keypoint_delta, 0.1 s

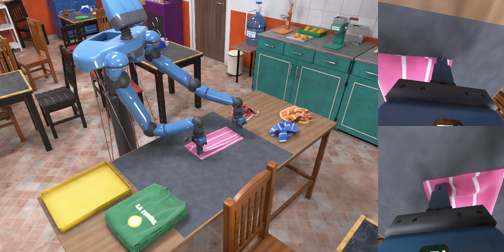R 30 1157 1416, 4 100 -6, -60 7 80, 2. L 315 1154 1613, 13 98 -17, 58 -21 -78, 2. Base. Camera 1981, -2 56 83, 100 3 0

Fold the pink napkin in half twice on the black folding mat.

R507487505490501500496500493 L500489509499500501505498495 B500500500
